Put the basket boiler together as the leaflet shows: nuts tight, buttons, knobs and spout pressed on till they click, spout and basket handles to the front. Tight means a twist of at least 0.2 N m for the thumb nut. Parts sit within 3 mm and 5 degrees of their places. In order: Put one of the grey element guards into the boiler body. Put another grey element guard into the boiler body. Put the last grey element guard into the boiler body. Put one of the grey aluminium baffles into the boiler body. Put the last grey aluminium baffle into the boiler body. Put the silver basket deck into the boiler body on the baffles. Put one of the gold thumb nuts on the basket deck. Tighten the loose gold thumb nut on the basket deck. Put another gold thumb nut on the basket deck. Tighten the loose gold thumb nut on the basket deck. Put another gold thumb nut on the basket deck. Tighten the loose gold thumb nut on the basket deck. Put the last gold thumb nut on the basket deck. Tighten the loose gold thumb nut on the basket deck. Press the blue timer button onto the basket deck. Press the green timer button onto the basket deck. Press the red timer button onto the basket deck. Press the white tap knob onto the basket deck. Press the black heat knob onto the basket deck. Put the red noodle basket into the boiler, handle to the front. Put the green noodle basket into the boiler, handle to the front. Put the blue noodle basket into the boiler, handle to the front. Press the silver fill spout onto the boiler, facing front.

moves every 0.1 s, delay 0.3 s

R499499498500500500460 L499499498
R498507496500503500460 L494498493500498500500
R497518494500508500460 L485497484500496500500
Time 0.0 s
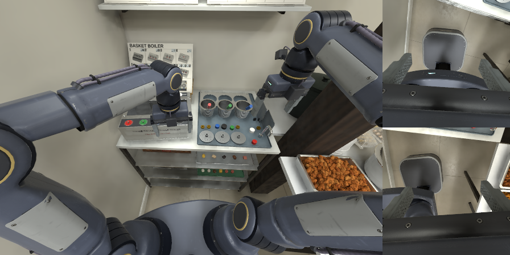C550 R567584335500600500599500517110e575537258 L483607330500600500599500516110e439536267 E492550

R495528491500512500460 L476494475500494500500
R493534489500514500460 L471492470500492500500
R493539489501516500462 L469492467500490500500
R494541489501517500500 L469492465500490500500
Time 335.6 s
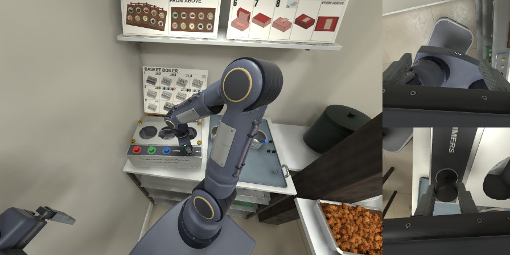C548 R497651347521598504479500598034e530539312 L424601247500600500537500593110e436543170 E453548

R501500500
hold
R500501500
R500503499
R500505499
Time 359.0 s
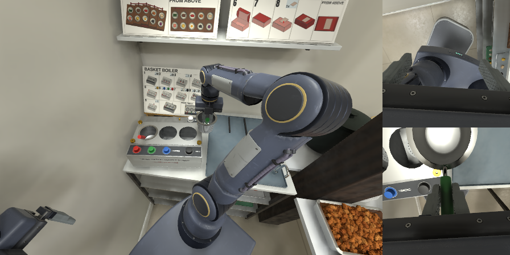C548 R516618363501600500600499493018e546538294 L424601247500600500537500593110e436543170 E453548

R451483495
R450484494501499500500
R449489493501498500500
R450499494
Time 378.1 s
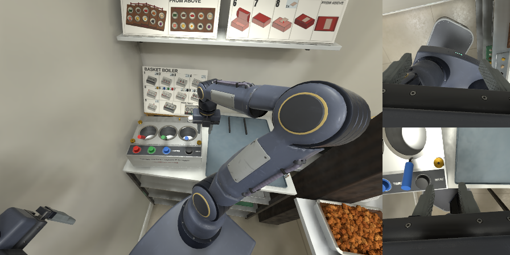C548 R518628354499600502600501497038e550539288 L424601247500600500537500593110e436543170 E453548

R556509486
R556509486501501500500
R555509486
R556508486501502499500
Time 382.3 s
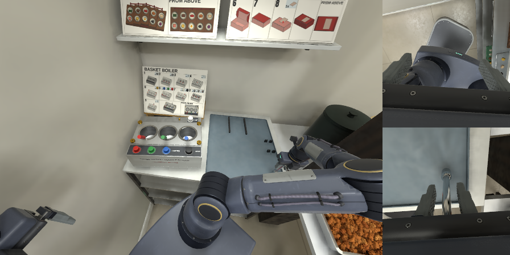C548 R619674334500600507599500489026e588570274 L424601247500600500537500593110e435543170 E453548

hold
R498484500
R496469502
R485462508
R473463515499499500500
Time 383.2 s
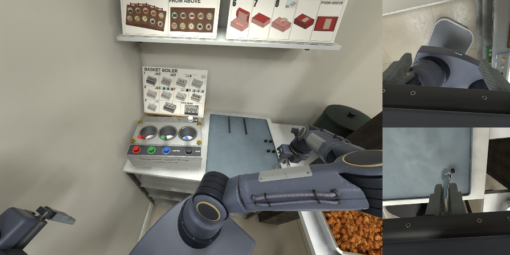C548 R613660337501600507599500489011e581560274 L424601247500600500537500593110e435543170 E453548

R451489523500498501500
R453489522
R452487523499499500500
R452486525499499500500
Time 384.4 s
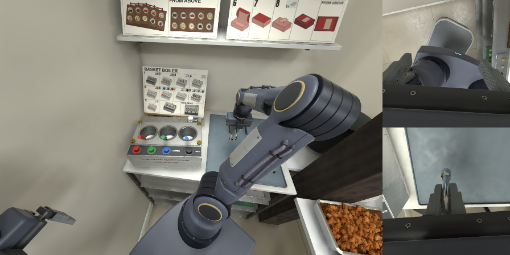C548 R555642366500600504600500494011e552541298 L424601247500600500537500593110e436544170 E453548

R462488521
R457487524500499500500
R452486525500499500500
R451486526500498500500
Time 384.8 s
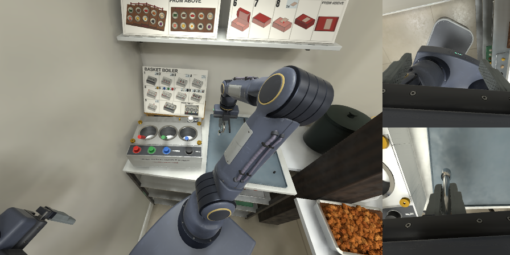C548 R539637375500600503600500495011e550542305 L424601247500600500537500593110e436543170 E453548

R449487527
R448486528500499501500
R449485527500499501500
R449485526500498500500
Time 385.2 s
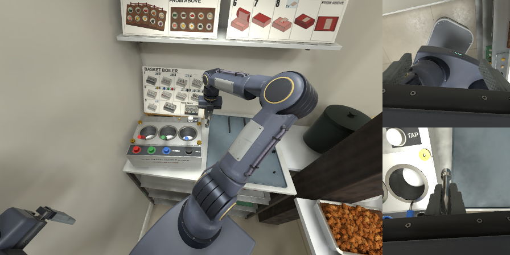C548 R519631385500600502600500496011e557551319 L424601247500600500537500593110e436543169 E453548

R449488525
R453496522500499500500
R459506518500499501500e472528533
R471516512500498501500e482528526
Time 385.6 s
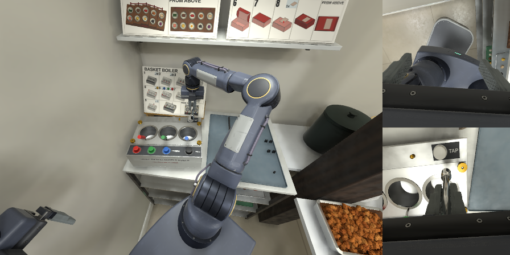C548 R498626397500600501600500498011e550562338 L424601247500600500537500593110e436544169 E453548

R487522506
R497518501
hold
R501501498500500500500
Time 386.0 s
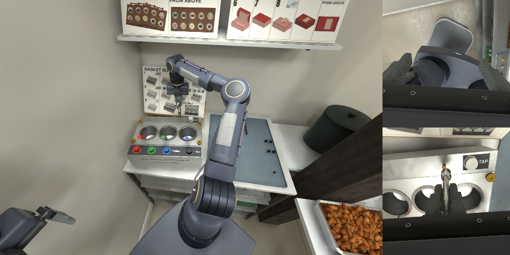C548 R481628405500600500600500500011e539573352 L424601247500600500537500593110e436543169 E453548

hold
hold
R500498499
hold
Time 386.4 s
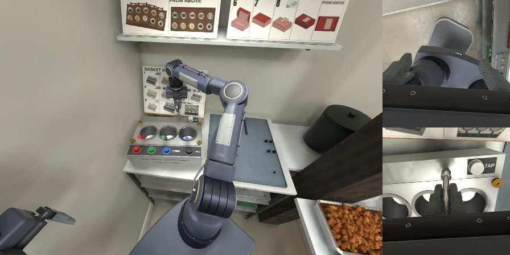C548 R480633405500600500600500500011e539576353 L424601247500600500537500593110e436544169 E453548

R501500499
R501502499
R501504499500501500500
R501505499
R502505499
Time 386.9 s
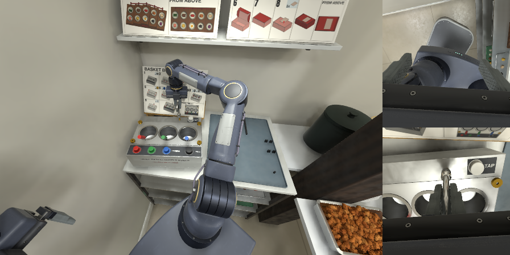C548 R480633405500600500600500500011e539576353 L424601247500600500537500593110e436544169 E453548

R502504499
R501504499
R500504499
R501505500
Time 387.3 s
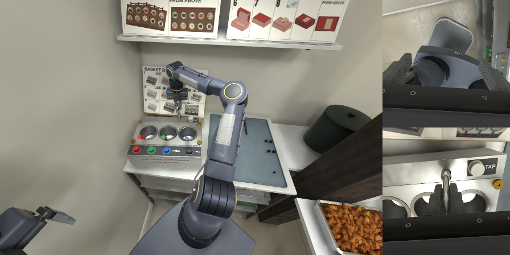C548 R480636406500600500600500499011e539577353 L424601247500600500537500593110e436544169 E453548

R501504500
R501504500
R500505500
R500505500
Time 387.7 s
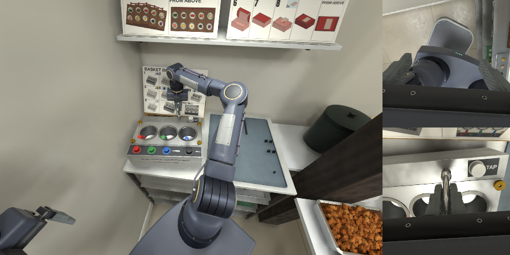C548 R480638405500600500600500500011e539578354 L424601247500600500537500593110e436543169 E453548

R500504500
hold
hold
R500499500500500500500
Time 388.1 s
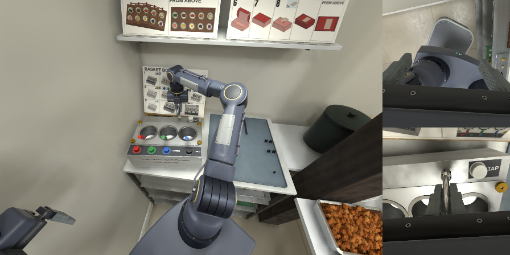C548 R480640406500600500600500500011e539579355 L424601247500600500537500593110e436543169 E453548

hold
hold
hold
hold
R501499499500500500527
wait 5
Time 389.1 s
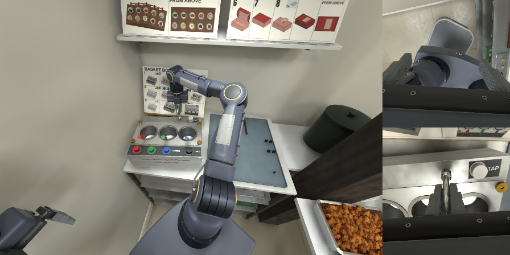C548 R480640405500600500600500500011e540579354 L424601247500600500537500593110e436543169 E453548

hold
R500499499
hold
hold
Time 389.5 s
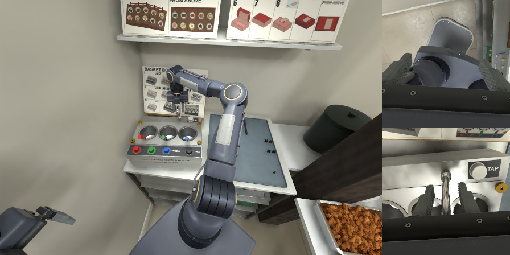C548 R480640406500600500600500500038e539579354 L424601247500600500537500593110e436543169 E453548

hold
hold
R500499498
R501499497
R501499497501500500500
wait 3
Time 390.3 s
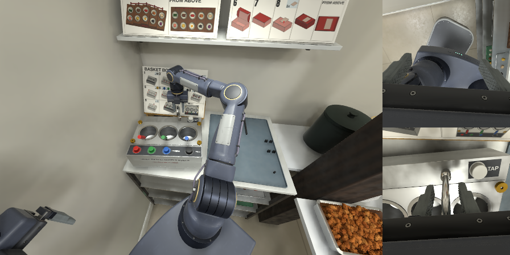C548 R480640405500600500600500500038e540579354 L424601247500600500537500593110e436544169 E453548

R501486499
R501472499
R499457499
R501452498
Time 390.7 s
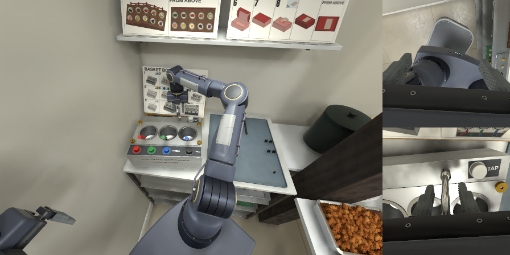C548 R481640405500600500600500500038e540578354 L424601247500600500537500593110e436543169 E453548

R512455491
R527468483500500500522
R541485477
R549497474
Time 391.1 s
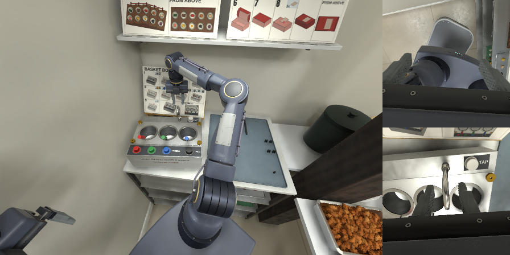C548 R481622405500600500600500500038e538573352 L424601247500600500537500593110e436543169 E453548

R549506475
R547509476e527480461
R547511476
R548512475
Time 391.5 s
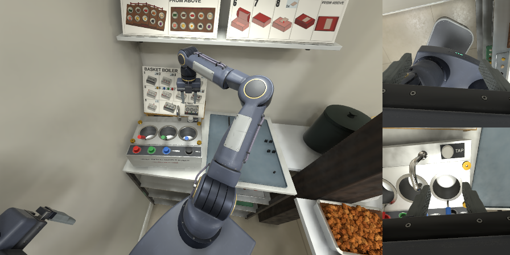C548 R499617396500600501600500499058e550564340 L424601247500600500537500593110e436544169 E453548

R543509478
R539506482
R530504486
R522504490
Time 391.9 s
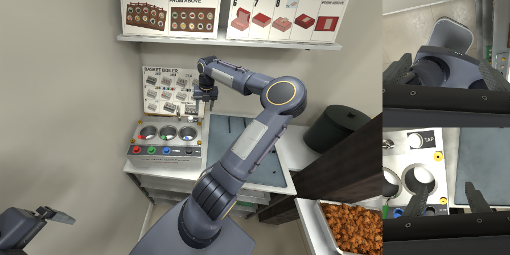C548 R518622387500600501600500500060e560556323 L424601247500600500537500593110e436543170 E453548

R511502494
hold
hold
hold
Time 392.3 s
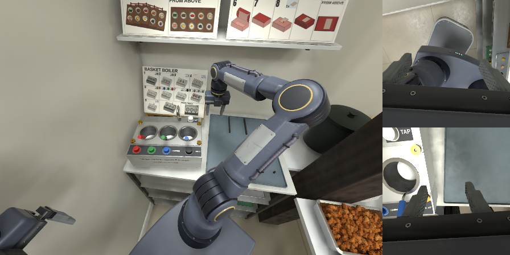C548 R530624382500600500600500500060e564552313 L424601247500600500537500593110e436543170 E453548

R500499499
hold
hold
hold
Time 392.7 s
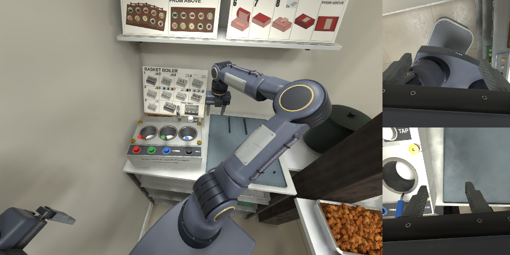C548 R530624382500600500600500500060e564552312 L424601247500600500537500593110e436543170 E453548

hold
hold
hold
hold
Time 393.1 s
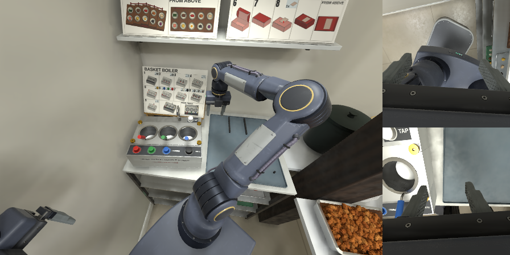C548 R530624382500600500600500500060e564552312 L424601247500600500537500593110e436543170 E453548

hold
hold
hold
hold
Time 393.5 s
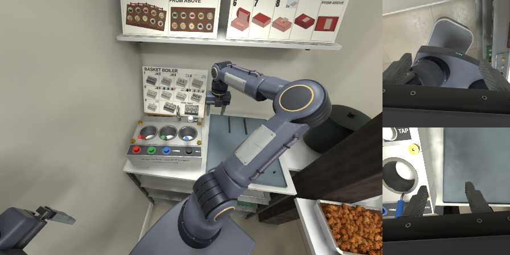C548 R530624382500600500600500500060e564552312 L424601247500600500537500593110e436543170 E453548

done
